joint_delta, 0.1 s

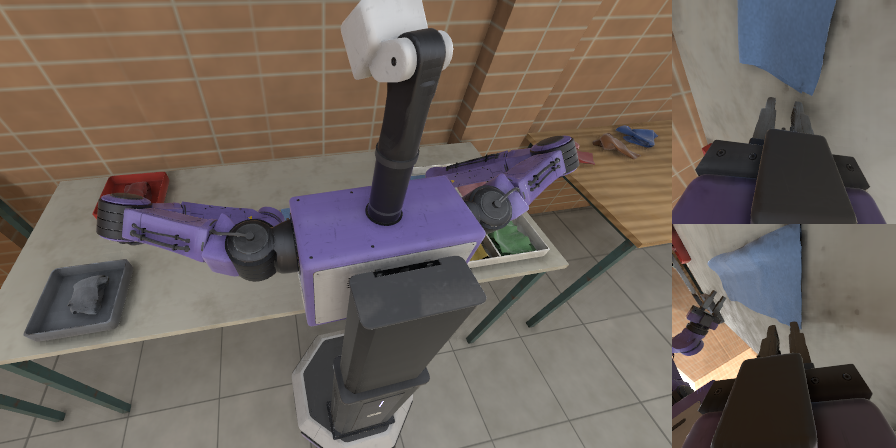R joints 116 69 25 117 -17 -37 -3, 384 -189 844, 2 76 -65, -2 -65 -76, 18. L joints 100 65 41 139 -140 -71 27, 405 218 831, 57 -2 -82, -82 3 -57, 25. Torso joints 755. Base. Camera -306 190 1667, 63 -17 -76, -23 -97 3

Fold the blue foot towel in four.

R571534457507482453539504 L532557478509500526441500 B500500500
